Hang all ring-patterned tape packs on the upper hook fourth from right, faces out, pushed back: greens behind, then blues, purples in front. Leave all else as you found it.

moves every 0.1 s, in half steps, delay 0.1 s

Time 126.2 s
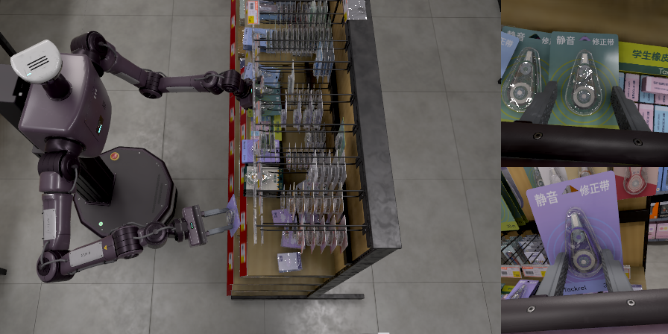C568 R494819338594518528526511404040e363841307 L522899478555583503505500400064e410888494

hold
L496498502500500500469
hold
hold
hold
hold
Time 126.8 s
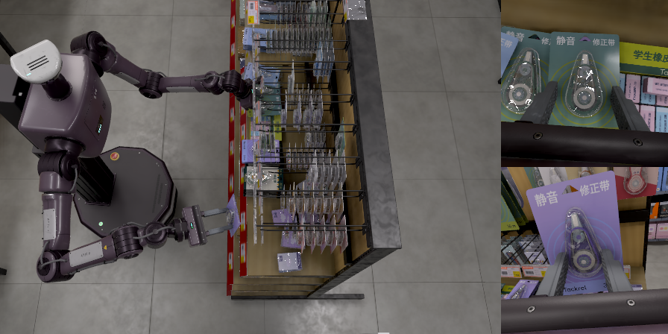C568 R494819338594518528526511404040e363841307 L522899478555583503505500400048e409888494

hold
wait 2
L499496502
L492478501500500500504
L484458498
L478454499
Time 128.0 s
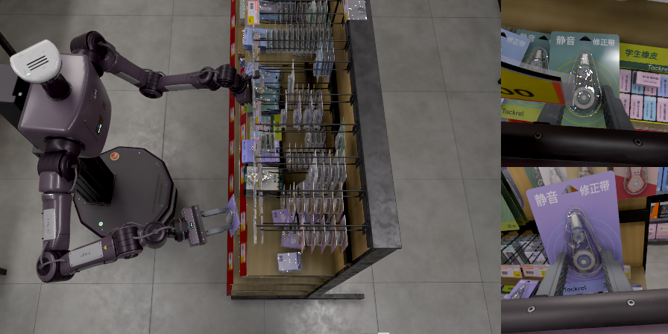C568 R494819338594518528526511404040e363841307 L517890478555584503505500400040e410888494

hold
hold
L467490491498504496500
L435480480499510492500
L416476472500514487500
L409474468498518486500
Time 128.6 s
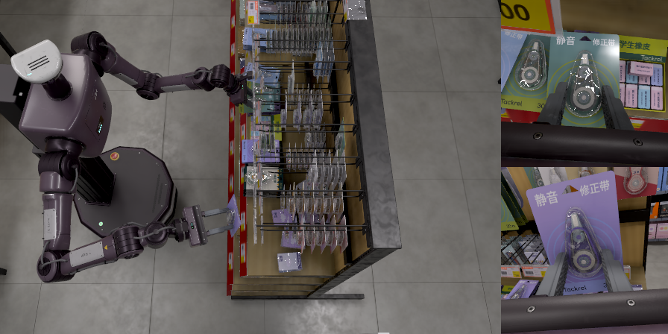C568 R494819338594518528526511404040e363841307 L509887474559581500500500400040e401894494

L411466459498520483500
L423454450497520480500
L441438439495520476500
L460424430493520475500
L478418426493520472500
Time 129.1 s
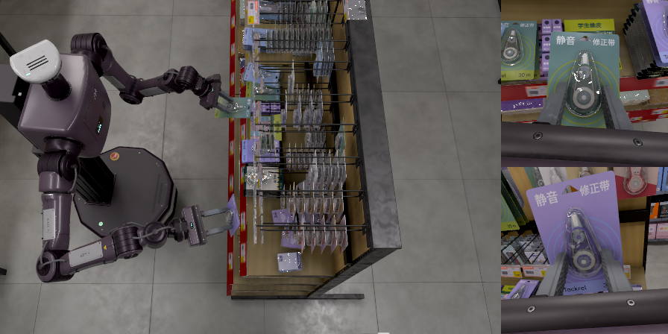C568 R494819338594518528526511404040e363841307 L488874460572568485481498402040e388899492

L492414427491520471500
L499416427491518468500
L500414426492514467500
L505414426492508467500
L511416428492502467500
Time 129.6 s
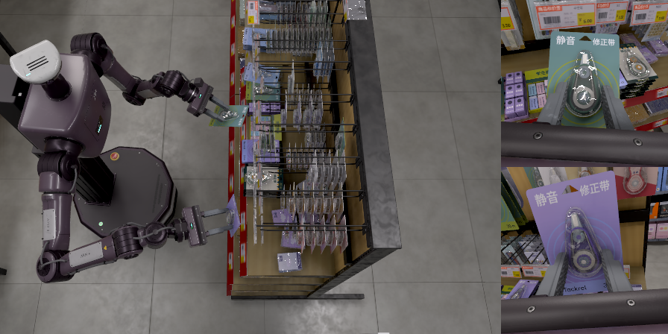C568 R494819338594518528526511404040e363841307 L487851439584544469466500406040e399895497

L510428436493498470500
L509440442496496472500
L508448446495494474500
L510454453495490476500
L512456457497488478500
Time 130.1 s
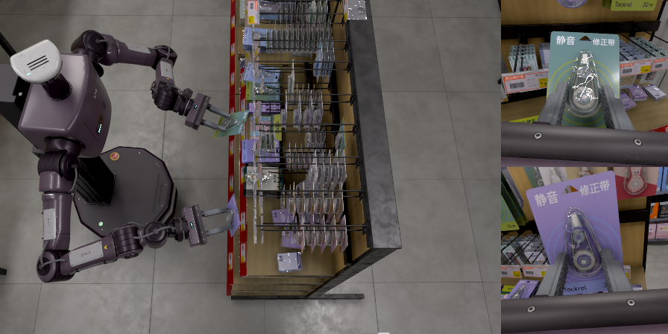C568 R494819338594518528526511404040e363841307 L490834422594518471470503405040e429860517

L512456457497488478500
L512456454495488476500
L513454452496486475500
L514448448496484472500
L515442444494482471500
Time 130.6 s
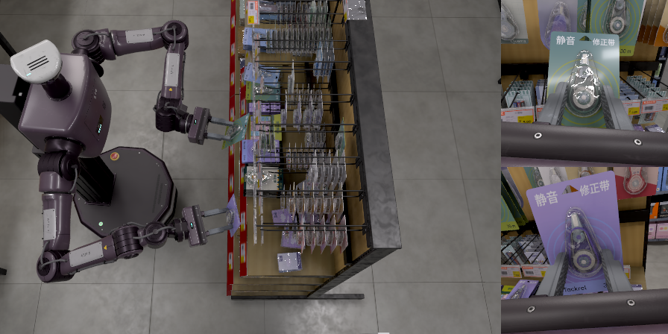C568 R494819338594518528526511404040e363841307 L495821408599494484484505401040e441820502

L519434447496486475500
L525430453498490483500
L527438467499496492500
L524452481500500497500
L515474494
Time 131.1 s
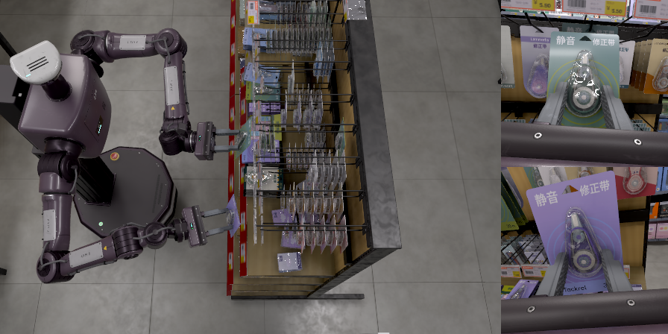C568 R494819338594518528526511404040e363841307 L502803394597477494495504400040e440814485

hold
hold
hold
hold
L498498503
L499494502
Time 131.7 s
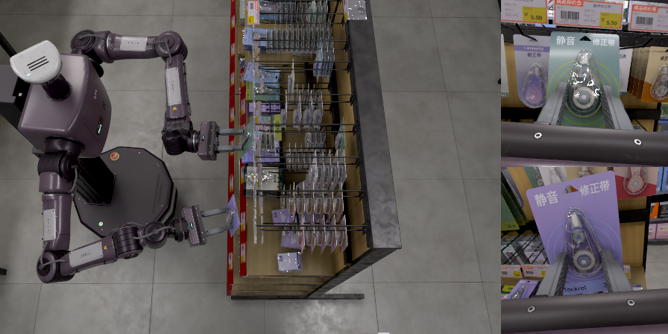C568 R494819338594518528526511404040e363841307 L503803394597477494494504400040e440815485

L502488501
L503482500
L503482500
L504488501
L506496502
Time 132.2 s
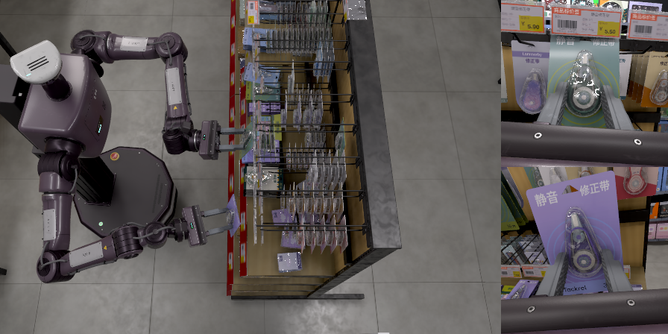C568 R494819338594518528526511404040e363841307 L505799393597477494494504400040e440816484

L509502504
L512504504
L514506505
L514506505
L509504504
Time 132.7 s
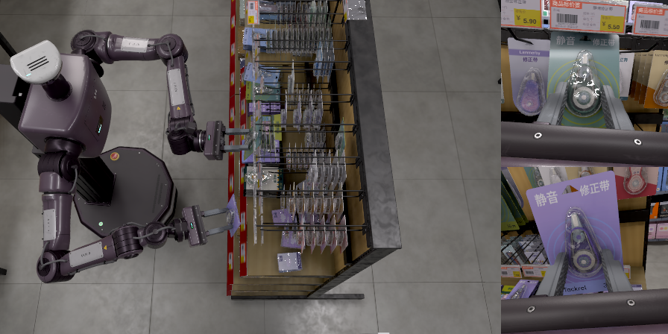C568 R494819338594518528526511404040e363841307 L509801394597477494495504400040e440818484

L503502502
hold
hold
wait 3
L496496505
hold
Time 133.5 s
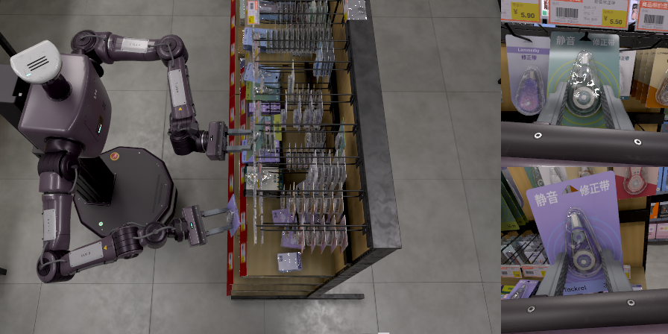C568 R494819338594518528526511404040e363841307 L509801394597477494494504400040e441818484

hold
hold
L502500504499498494500
L506502505500498490500
L509502504500498487500
L508502506500498487500
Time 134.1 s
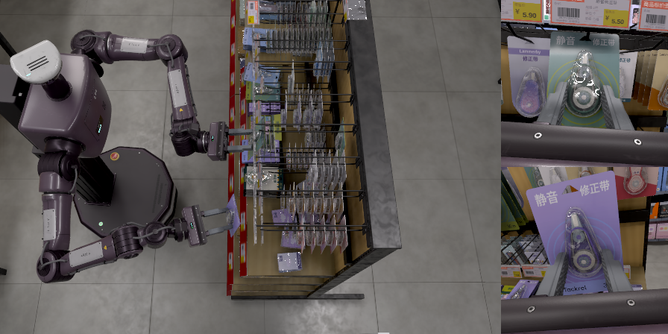C568 R494819338594518528526511404040e363841307 L511802394596472495496504400040e440816483

L510502507500498487500
L512502507498496489500
L516500505498496489500
L518500506498496489500
L518500506500496490500
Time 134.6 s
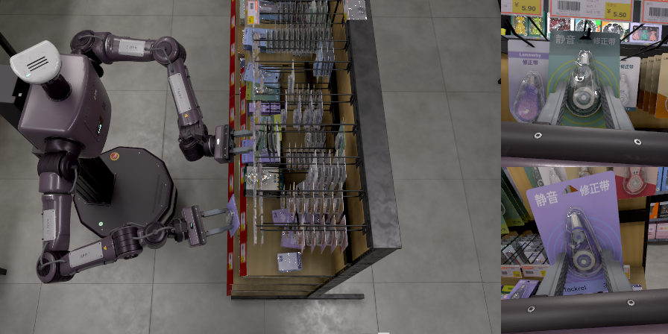C568 R494819338594518528526511404040e363841307 L515803394591460497499504400040e439813478

L516500505500496490524
L508498506
L501498506
hold
hold
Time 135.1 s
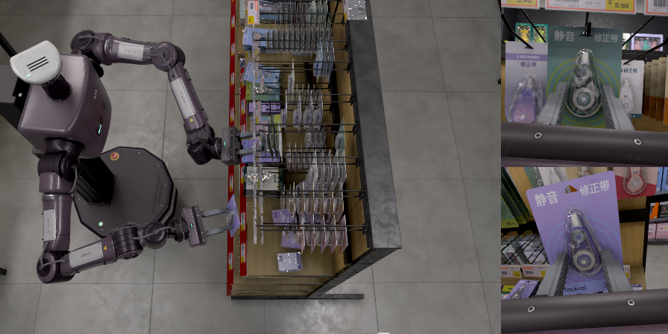C568 R494819338594518528526511404040e363841307 L518803394590455499501504400061e438814475

hold
hold
Le497494498
Le496480502
Le494478501
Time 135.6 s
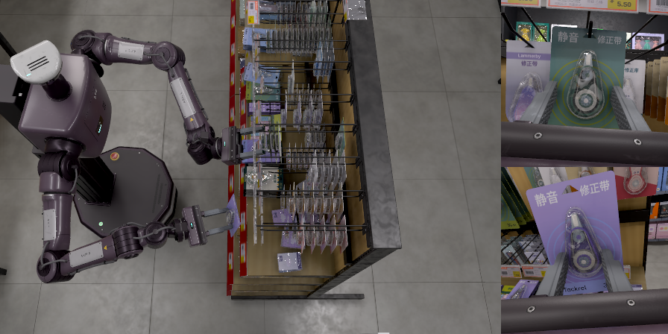C568 R494819338594518528526511404040e363841307 L518803394590456499501504400064e438811476

Le494478501
Le494482498
Le494486495
L482506504
L454520505
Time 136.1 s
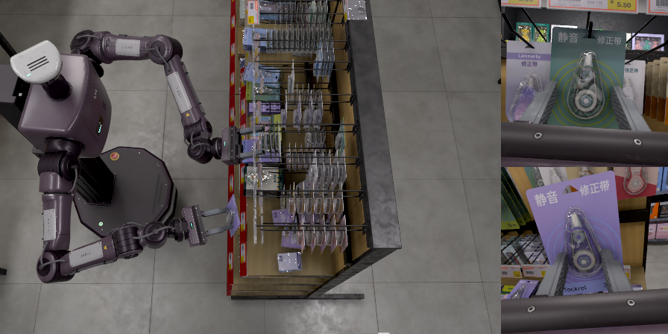C568 R494819338594518528526511404040e363841307 L517804394590455499501504400064e436805477

L438532514499502504500
L437544531500506513500
L450550550503510522500
L471546566503510530500
L484544572503512532500
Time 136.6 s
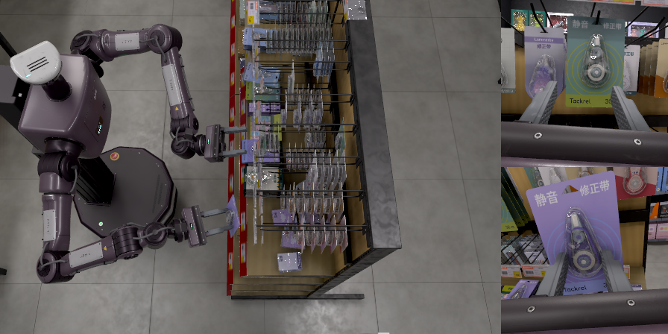C568 R494819338594518528526511404040e363841307 L504814402594467493494506400064e438804493

L485546574505514534500
L482546571503514532500
L482546568503512532500e482616608
L483544567505512531500e467632595
L484542568504512528500e457634575
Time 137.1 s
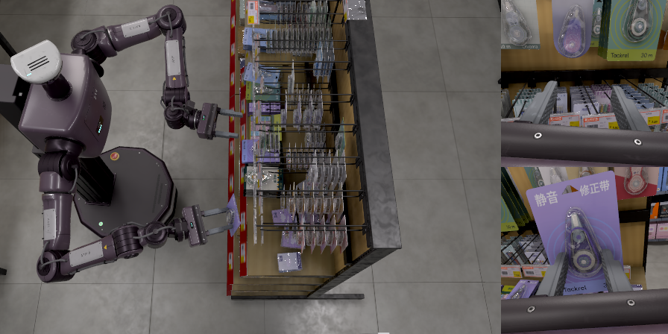C568 R494819338594518528526511404040e363841307 L500827421598499480480506402064e434831524

L485542571503510527500e449620555
L486544576503508527500e447606535
L486548582504506528500e451592519
L489552589504504528500e455570514
L491554593504502528500e459538525
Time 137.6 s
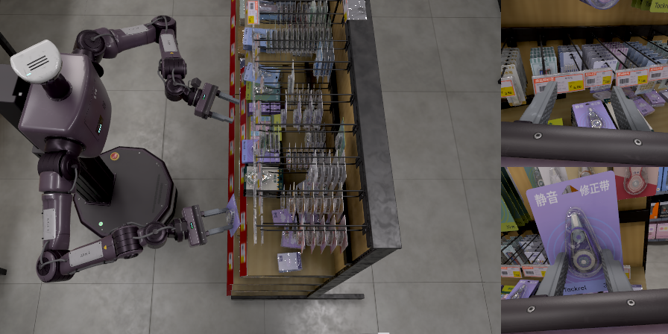C568 R494819338594518528526511404040e363841307 L496841441593525472470503405064e420858535

L493554597504502525500
L496554596502500524500
L498554596503498522500
L501552596505496521500
L504550592504494518500
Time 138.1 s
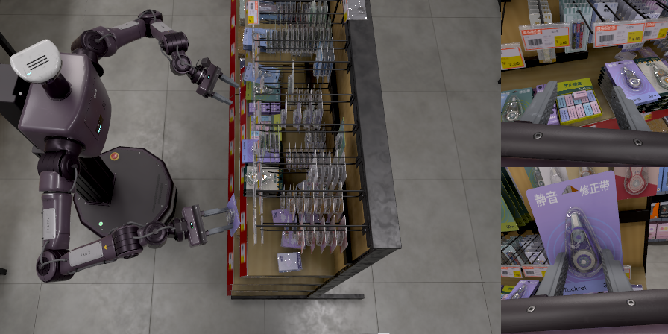C568 R494818338594518528526511404040e363841307 L495856467584547473470499405064e406857549

L506550592504494515500
L508548590505494514500
L509548592505494514500
L509548592502492514500
L508548593502492514500
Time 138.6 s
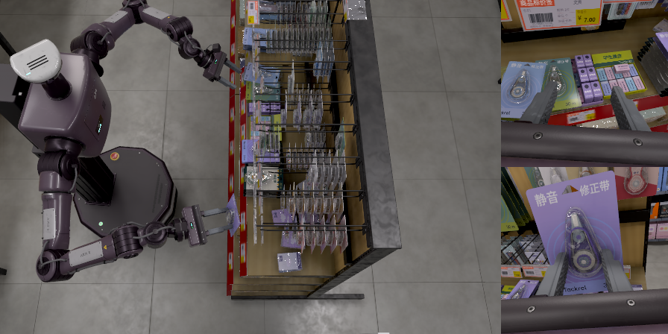C568 R494819338594518528526511404040e363841307 L498872495577561480476499403064e392850559

L505548594505494514500
L502550591505494514500
L519550579504494511500
L542552564503494510500
L553542537
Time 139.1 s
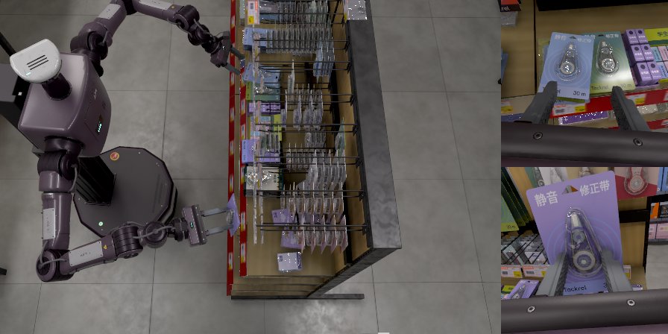C568 R494818338594518528526511404040e363841307 L502884516571569486481500402064e389849561

L549528511
L528512499
L508500499
hold
hold
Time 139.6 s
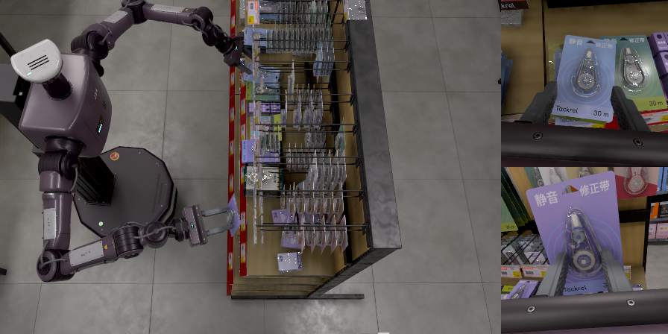C568 R494818338594518528526511404040e363841307 L511890519570570487482500402064e394853557

hold
hold
L498500499
L498500496
hold
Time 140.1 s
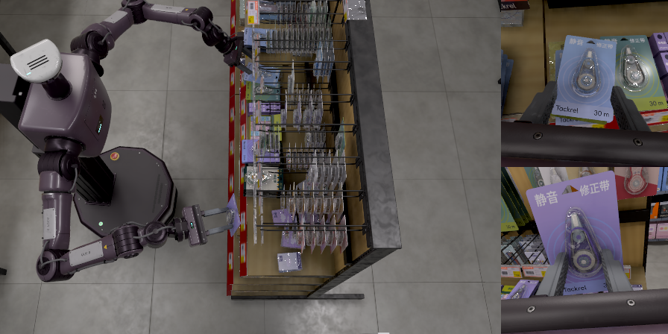C568 R494818338594518528526511404040e363841307 L511890519570570487482500402064e394853557

hold
hold
L514514498
L528528496502500501500
L530530493
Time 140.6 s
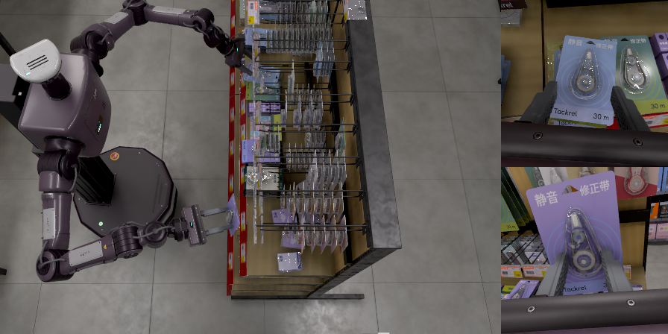C568 R494818338594518528526511404040e363841307 L514893518570571487482500402064e397856555

L526524495500500500500
L520518497
L514514498
hold
L500500500
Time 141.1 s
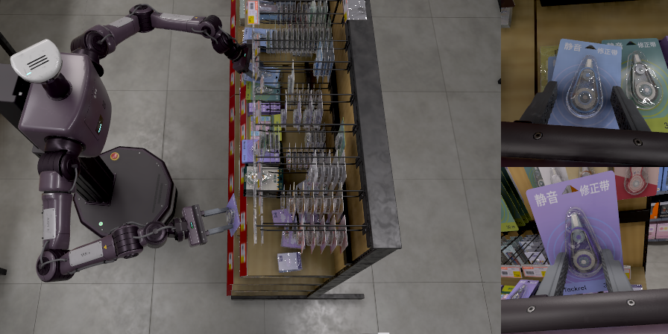C568 R494818338594518528526511404040e363841307 L520899517569571487482500402064e401859551

hold
L497498500500500500469
hold
hold
hold
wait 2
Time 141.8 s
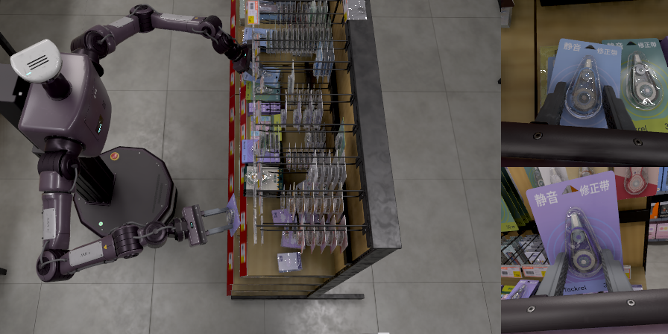C568 R494819338594518528526511404040e363841307 L520899517569571488482500402040e401859551

hold
hold
L494488501
L484468501
L476458502e494480515
L471462506
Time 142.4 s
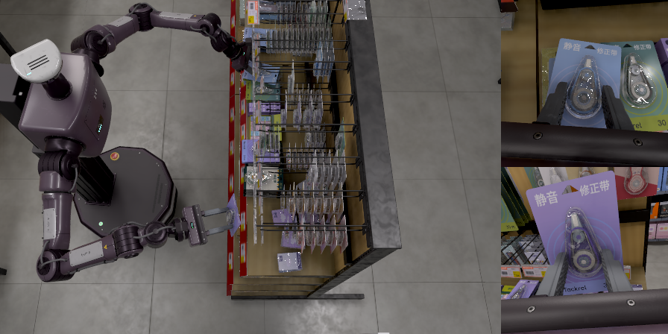C568 R494819338594518528526511404040e363841307 L517893517570571488482500402040e400856553

L476474505
hold
hold
hold
hold
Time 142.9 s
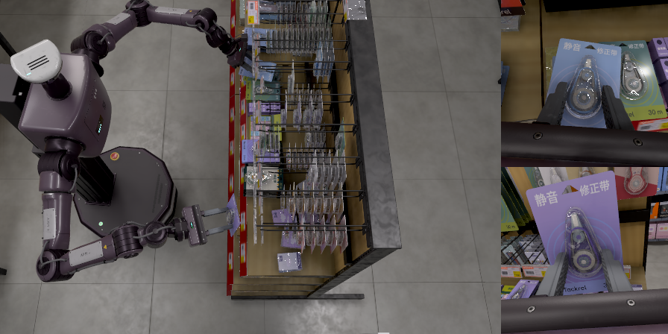C568 R494819338594518528526511404040e363841307 L515890517569571487482500402040e398855555

L478470503499500494500
L458442499500500490500
L453428475500498487500
L461434449500496487500
L482460424499494494500
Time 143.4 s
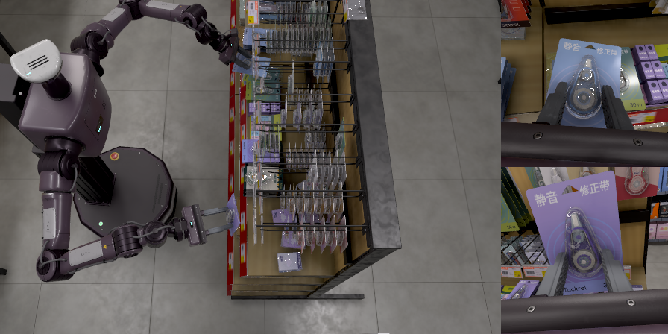C568 R494818339594518528526511404040e363841307 L506877512576564489484501401040e392850560

L503484405499494502500
L513496395500492503500
L513498395500492503500
L510498396500492503500
L507498396500492503500
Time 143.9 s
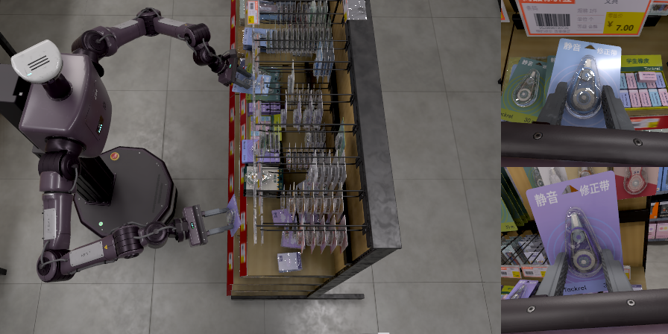C568 R494818338594518528526511404040e363841307 L509875481575566495492501400040e413859542

L507498393499492502500e574500410
L508498392498492503500e572476416
L509498390499492504500e572454419
L511498391500492503500e564454410
L513496392499492502500e550468403
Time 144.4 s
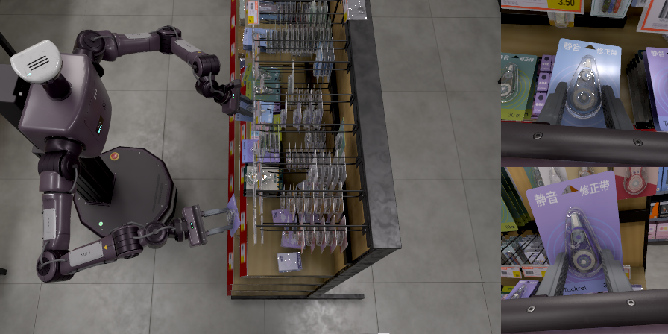C568 R494819338594518528526511404040e363841307 L512875453573568500499500400040e432852518

L511494394498492503500e540468395
L510494396499492504500e531468391
L509494397499494504500e520466393
L508498416499494502500
L507502440
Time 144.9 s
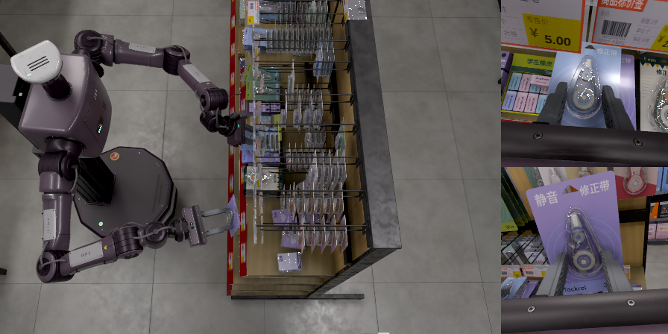C568 R494819338594518528526511404040e363841307 L516874425571571505507500400040e440844490

L504512471497498500500
L502518494497498500524
L499514504500500500500
L499504504
hold
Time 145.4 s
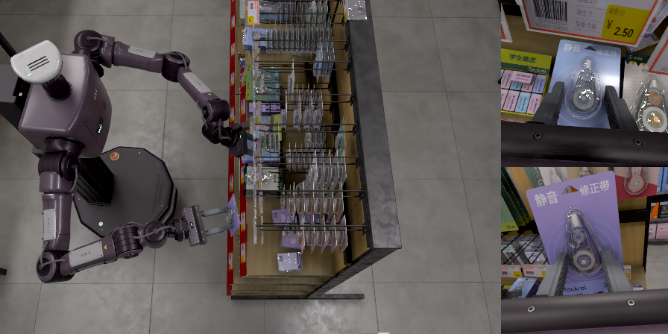C568 R494818338594518528526511404040e363841307 L517878421570571505508500400061e439844486

hold
hold
L495496504
L486488502
L477480501e495512486
L472474497498502499500e487540480
